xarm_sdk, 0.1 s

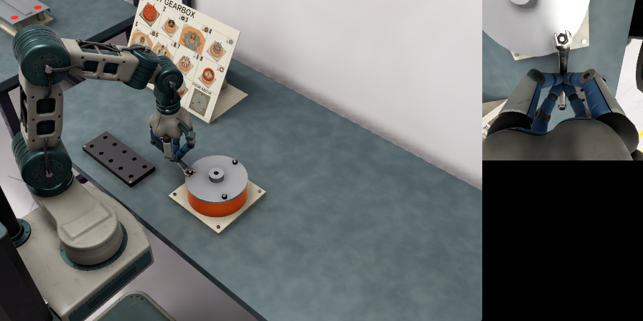R 380 65 956, 0 0 -100, -57 82 0, 7, tips 0 -13 157, 14 0 158, 0 13 158, -12 0 158. Base. Camera -242 -740 1966, 52 46 -72, 67 -74 0
arm.set_servo_cartesian([380.2, 64.8, 955.7, 179.9, 0.0, -145.3])
arm.set_gripper_position(36)
arm.move_thumb(0.0, -12.5, 157.2)
arm.move_index(13.6, 0.0, 158.1)
arm.move_middle(0.0, 13.2, 157.6)
arm.move_ring(-12.2, 0.0, 157.9)
base.move(0.0, 0.0, 0.0)

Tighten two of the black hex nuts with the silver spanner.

arm.set_servo_cartesian([392.0, 60.7, 956.1, 179.9, 0.0, -154.3])
arm.set_gripper_position(0)
arm.move_thumb(0.0, 8.8, 143.8)
arm.move_index(-20.0, 0.0, 134.5)
arm.move_middle(0.0, -18.1, 135.8)
arm.move_ring(19.7, 0.0, 134.9)
